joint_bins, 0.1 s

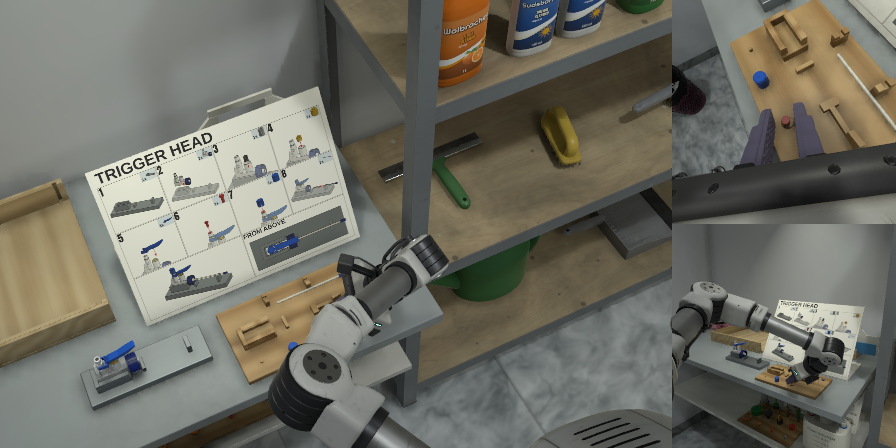R joints -56 107 111 105 109 102 -140, 719 233 37, -4 73 -68, 100 5 0, 22. Torso joints 555. Base. Camera -91 262 1422, 59 -4 -80, -12 -99 -4

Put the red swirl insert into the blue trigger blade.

128 128 128 128 128 128 128 13 128 128 128 128
